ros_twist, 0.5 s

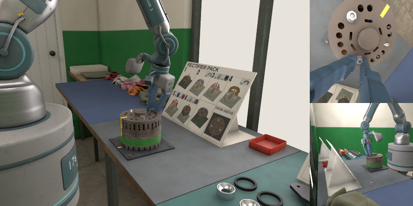R 410 246 131, -17 20 -96, -62 74 26, 12. Camera 328 -631 399, 10 96 -27, 99 -11 0

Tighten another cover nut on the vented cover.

twist: {linear: {x: 0.005, y: -0.002, z: 0.000}, angular: {x: 0.00, y: 0.00, z: -0.53}}
gripper: {position: 0.008}
